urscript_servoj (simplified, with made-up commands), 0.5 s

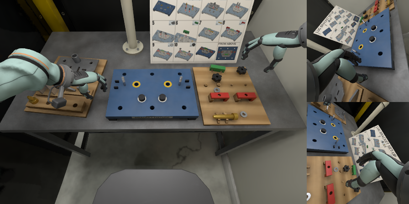R joints 41 90 -21 113 118 -71 14, 481 -314 194, 0 0 -100, 76 65 0, 60, tips 13 3 104, 18 76 105, 3 76 105. L joints 41 74 -33 130 88 -70 37, 432 198 99, 0 0 -100, -71 70 0, 37, tips 13 -15 105, 20 -64 105, 5 -65 105. Torso joints 205. Base. Head 0 50. Camera 156 0 509, 50 0 -87, 0 -100 0
right: servoj([0.7223, 1.5648, -0.3616, 1.9728, 2.0610, -1.2476, 0.2506])
right: rq_move(64)
right: set_thumb([0.013, 0.003, 0.104])
right: set_index([0.018, 0.076, 0.105])
right: set_middle([0.003, 0.076, 0.105])
left: servoj([0.7192, 1.2974, -0.5800, 2.2762, 1.5289, -1.2172, 0.6476])
left: rq_move(137)
left: set_thumb([0.013, -0.015, 0.105])
left: set_index([0.020, -0.064, 0.105])
left: set_middle([0.005, -0.065, 0.105])
set_torso([0.205])
set_base([0.000, 0.000, 0.0000])
set_head([0.0016, 0.8714])

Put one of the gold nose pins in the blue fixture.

right: servoj([0.7264, 1.5614, -0.3650, 1.9703, 2.0594, -1.2516, 0.2523])
right: rq_move(65)
right: set_index([0.017, 0.076, 0.105])
left: servoj([0.2569, 1.6907, -0.2909, 2.0981, 1.9517, -0.8127, -0.0783])
left: rq_move(138)
left: set_thumb([0.013, -0.014, 0.105])
set_base([0.000, 0.000, 0.0001])
